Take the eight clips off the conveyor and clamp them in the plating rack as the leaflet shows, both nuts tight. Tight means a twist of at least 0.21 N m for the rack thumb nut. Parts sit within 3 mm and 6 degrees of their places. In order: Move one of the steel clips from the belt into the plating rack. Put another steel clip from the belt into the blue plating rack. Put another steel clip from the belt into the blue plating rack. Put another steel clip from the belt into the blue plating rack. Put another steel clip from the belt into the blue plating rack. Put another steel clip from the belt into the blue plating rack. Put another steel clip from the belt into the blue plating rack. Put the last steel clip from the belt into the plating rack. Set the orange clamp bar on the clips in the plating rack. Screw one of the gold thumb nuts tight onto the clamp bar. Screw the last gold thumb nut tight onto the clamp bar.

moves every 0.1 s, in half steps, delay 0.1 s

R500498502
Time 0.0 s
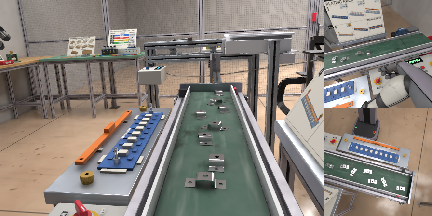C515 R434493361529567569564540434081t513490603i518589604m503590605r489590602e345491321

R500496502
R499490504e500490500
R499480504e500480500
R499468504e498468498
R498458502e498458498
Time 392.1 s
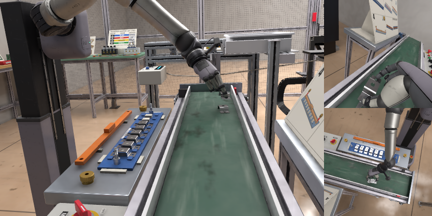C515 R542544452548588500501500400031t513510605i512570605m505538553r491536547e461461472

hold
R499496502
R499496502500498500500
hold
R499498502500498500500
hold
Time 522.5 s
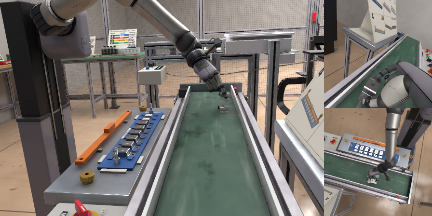C515 R542544453548588499499499400031t513510605i512570605m505538553r491536547e461461473

R498496501
hold
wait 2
R499498502501500502500
hold
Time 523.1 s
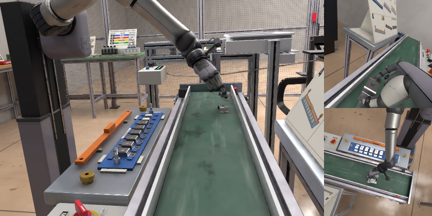C515 R542544452548588499499500400031t513510605i512570605m505538553r491536547e461461473

hold
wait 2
R499496502499500498500
hold
hold
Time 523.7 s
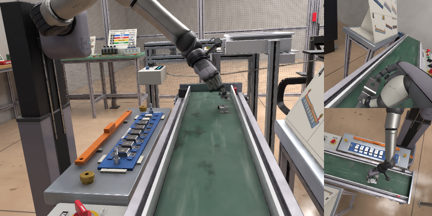C515 R542544452548588500499500400031t513510605i512570605m505538553r491536547e461461473

hold
R497498505
hold
hold
hold
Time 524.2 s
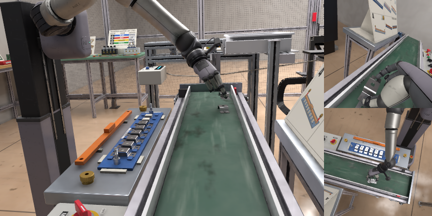C515 R542544453548588499499500400031t513510605i512570605m505538553r491536547e461461473

hold
hold
hold
hold
R498496501
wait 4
R499498504500498500500
hold
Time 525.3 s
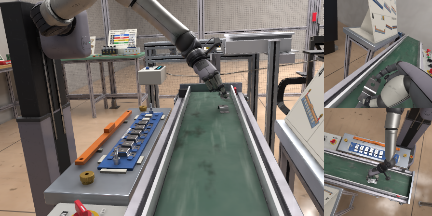C515 R542544452548588500499500400031t513510605i512570605m505538553r491536547e461461473

hold
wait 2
R496498501500502500500
hold
hold
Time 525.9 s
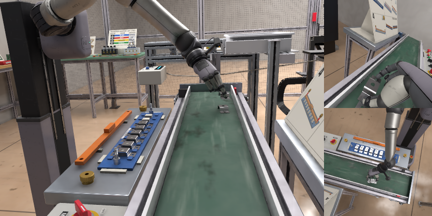C515 R542544452548588500500500400031t513510605i512570605m505538553r491536547e461461473

hold
hold
R501496504
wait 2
R499498502
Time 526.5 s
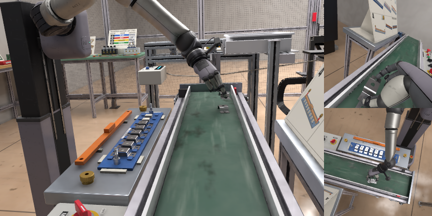C515 R542544453548588500499500400031t513510605i512570605m505538553r491536547e461461473

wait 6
R496498501498502501500
hold
hold
hold
hold
R501496504
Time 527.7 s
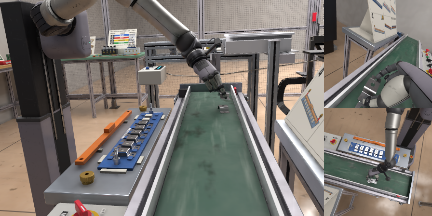C515 R542544452548588499498499400031t513510605i512570605m505538553r491536547e461461473

hold
hold
hold
R499498502501500498500
hold
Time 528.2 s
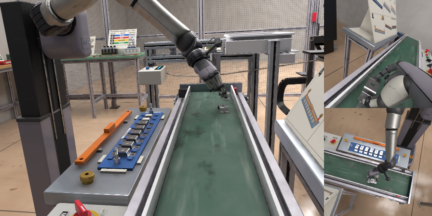C515 R542544452548588499498499400031t513510605i512570605m505538553r491536547e461461473

hold
hold
R496496501500498500500
hold
hold
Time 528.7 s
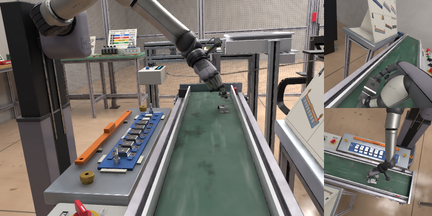C515 R542544452548588500499500400031t513510605i512570605m505538553r491536547e461461473

R497498503500498500500
hold
hold
hold
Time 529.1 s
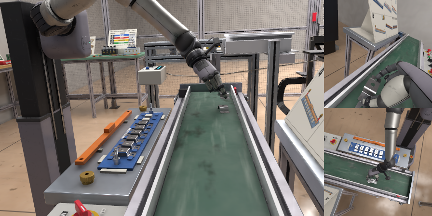C515 R542544452548588500500500400031t513510605i512570605m505538553r491536547e461461473

R501496502498502501500
R501496502498504501500
hold
hold
hold
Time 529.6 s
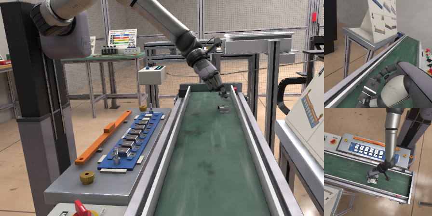C515 R542544452548588499498500400031t513510605i512570605m505538553r491536547e461461473

R499498504
R499498504500498500500
hold
R499498502
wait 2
R497498503500498500500
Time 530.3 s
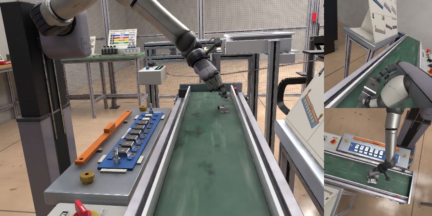C515 R542544453548588499499500400031t513510605i512570605m505538553r491536547e461461473

R497498503500496500500
hold
hold
hold
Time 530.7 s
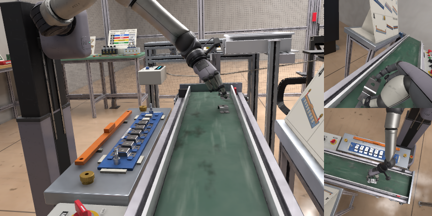C515 R542544453548588500501500400031t513510605i512570605m505538553r491536547e461461473

R499496502500502500500
R500496500
hold
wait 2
R497498503500502500500
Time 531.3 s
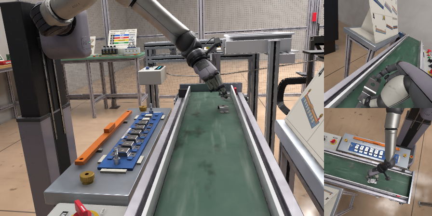C515 R542544452548588500500500400031t513510605i512570605m505538553r491536547e461461473

R497498503500504500500
hold
hold
hold
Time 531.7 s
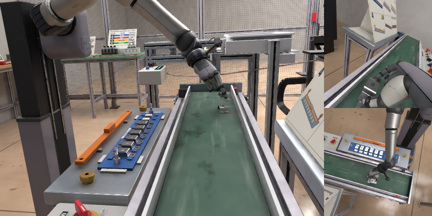C515 R542544452548588499498500400031t513510605i512570605m505538553r491536547e461461473

hold
R499498502498498499500
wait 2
R499496502
hold
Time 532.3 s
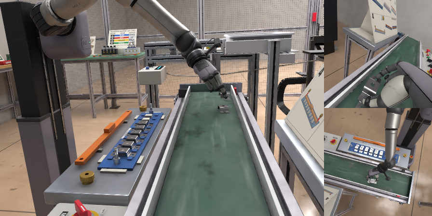C515 R542544452548588499499499400031t513510605i512570605m505538553r491536547e461461473

hold
hold
R499498502502502499500
hold
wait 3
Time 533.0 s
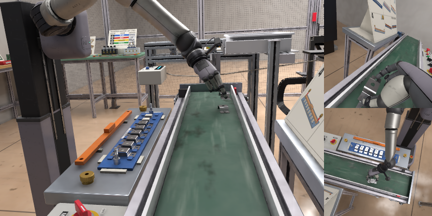C515 R542544452548588499498500400031t513510605i512570605m505538553r491536547e461461473

R499496504498500501500
hold
hold
R499498502
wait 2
R496498501500498500500
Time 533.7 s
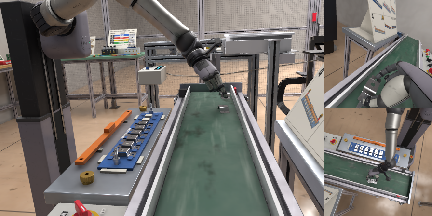C515 R542544452548588499498500400031t513510605i512570605m505538553r491536547e461461473

hold
R496496501500498500500
R499496502
hold
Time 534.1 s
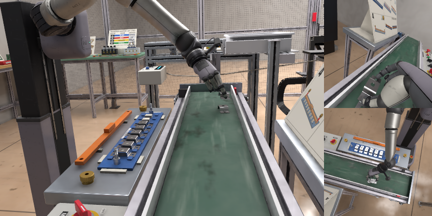C515 R542544452548588499499500400031t513510605i512570605m505538553r491536547e461461473

hold
hold
hold
R499498502
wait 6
R499498502500502500500
hold
hold
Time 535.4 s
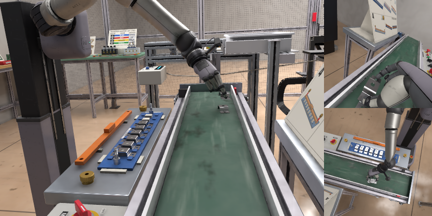C515 R542544452548588499499500400031t513510605i512570605m505538553r491536547e461461473

hold
R499496502
R499496502499498498500
hold
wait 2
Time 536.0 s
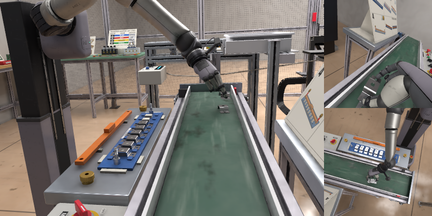C515 R542544452548588499499500400031t513510605i512570605m505538553r491536547e461461473

R497498503500502500500
hold
R497498503501502502500
hold
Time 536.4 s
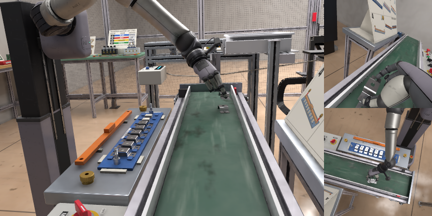C515 R542544452548588499499500400031t513510605i512570605m505538553r491536547e461461473

R499496502
hold
hold
R499498502499500498500
hold
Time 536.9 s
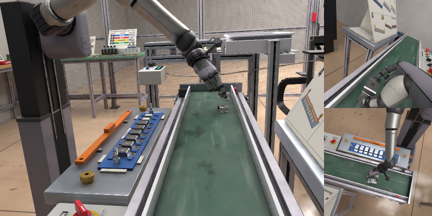C515 R542544452548588499498500400031t513510605i512570605m505538553r491536547e461461473

R499498502
R499496502500498500500
hold
hold
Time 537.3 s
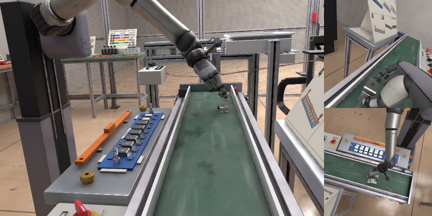C515 R542544452548588500499500400031t513510605i512570605m505538553r491536547e461461473

R499498502
hold
R499498502500502500500
hold
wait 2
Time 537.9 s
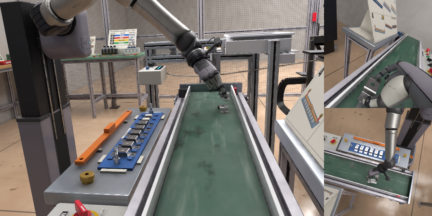C515 R542544452548588500498500400031t513510605i512570605m505538553r491536547e461461473

hold
R499498502
hold
hold
R499498502498500499500
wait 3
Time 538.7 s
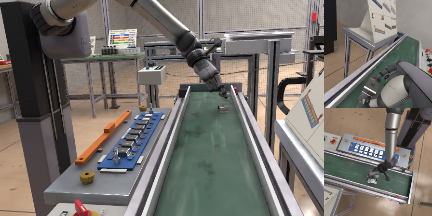C515 R542544452548588499498499400031t513510605i512570605m505538553r491536547e461461473

R499498502500498500500
hold
hold
hold
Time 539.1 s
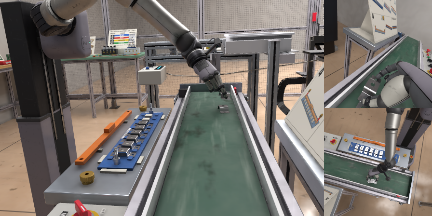C515 R542544452548588499499499400031t513510605i512570605m505538553r491536547e461461473

R499496502501502502500
hold
hold
hold
R497496503
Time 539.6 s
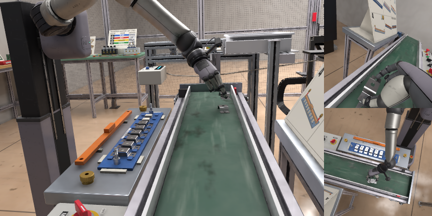C515 R542544452547588499498500400031t513510605i512570605m505538553r491536547e461461473

R496496501499498498500
hold
hold
hold
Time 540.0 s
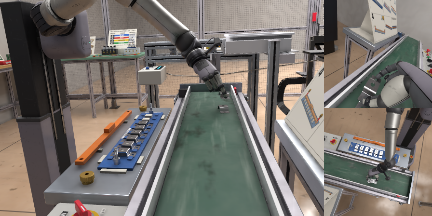C515 R542544452548588499499500400031t513510605i512570605m505538553r491536547e461461473

R499498504
hold
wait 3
R497498503501500502500
hold
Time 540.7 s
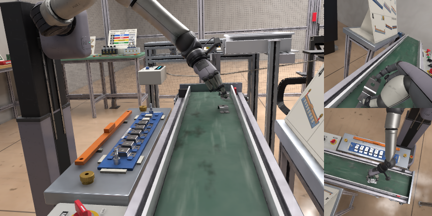C515 R542544452548588499499500400031t513510605i512570605m505538553r491536547e461461473

R499498502
hold
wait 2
R499496502499500498500
hold
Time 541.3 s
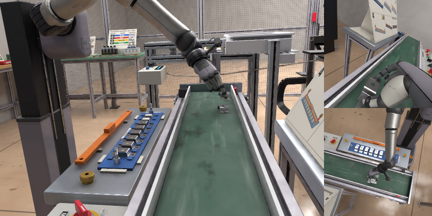C515 R542544452547588500499500400031t513510605i512570605m505538553r491536547e461461473

hold
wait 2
R499498502500502500500
hold
hold
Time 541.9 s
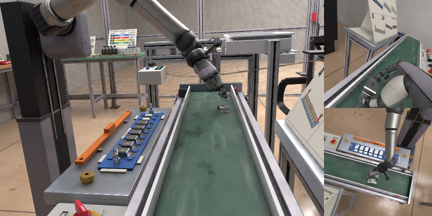C515 R542544452548588500499500400031t513510605i512570605m505538553r491536547e461461473

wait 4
R499498502498498501500
hold
hold
hold
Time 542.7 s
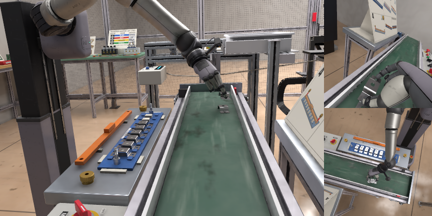C515 R542544452548588499499500400031t513510605i512570605m505538553r491536547e461461473

R496498501
hold
R498496501
hold
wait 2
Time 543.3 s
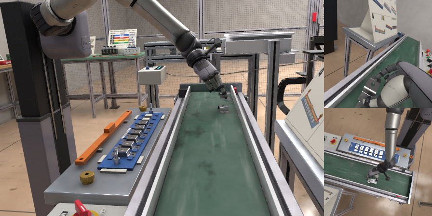C515 R542544452548588499499499400031t513510605i512570605m505538553r491536547e461461473

R499498502499500498500
hold
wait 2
R499496504502500499500
hold
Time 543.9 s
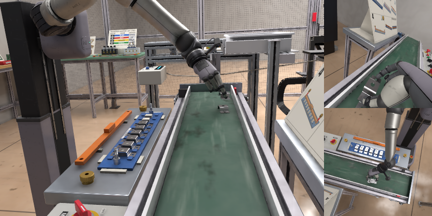C515 R542544452548588499499499400031t513510605i512570605m505538553r491536547e461461473

hold
R497498503
hold
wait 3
R501496502498500501500
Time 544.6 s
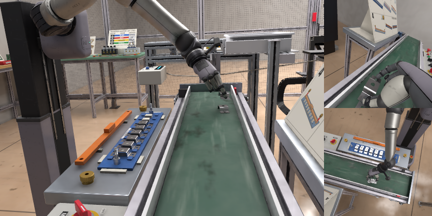C515 R542544452548588500499500400031t513510605i512570605m505538553r491536547e461461473

hold
hold
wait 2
R497498503500502500500
hold
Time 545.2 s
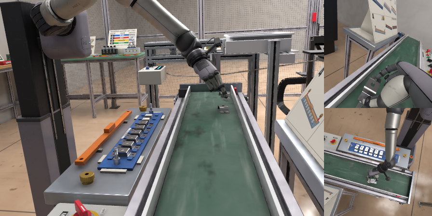C515 R542544452548588499499500400031t513510605i512570605m505538553r491536547e461461473

hold
R499498502
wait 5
R499496502500498500500
hold
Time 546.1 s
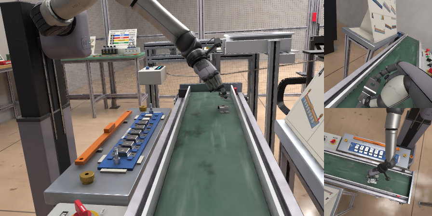C515 R542544452548588499498500400031t513510605i512570605m505538553r491536547e461461473

hold
hold
R499498502500502500500
hold
hold
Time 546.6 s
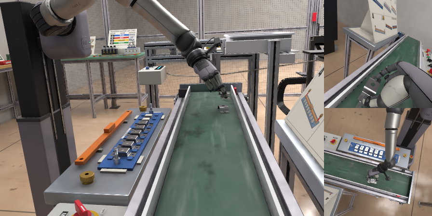C515 R542544452548588499499500400031t513510605i512570605m505538553r491536547e461461473

hold
hold
R497498503
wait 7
R499496502
R501496502500498500500
hold
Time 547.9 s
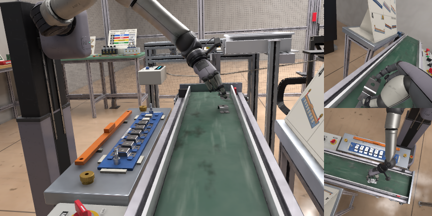C515 R542544452548588499498500400031t513510605i512570605m505538553r491536547e461461473

hold
hold
hold
R496498501
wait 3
R499498504
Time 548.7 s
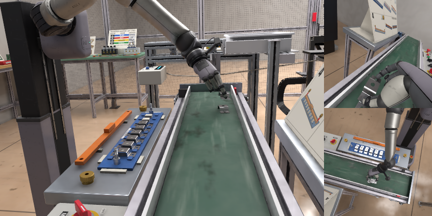C515 R542544452548588500499500400031t513510605i512570605m505538553r491536547e461461473

R500498506
hold
hold
hold
R498498501498500499500
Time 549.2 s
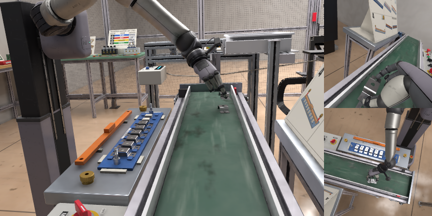C515 R542544453548588500499500400031t513510605i512570605m505538553r491536547e461461473

hold
hold
hold
R497496503500502500500
hold
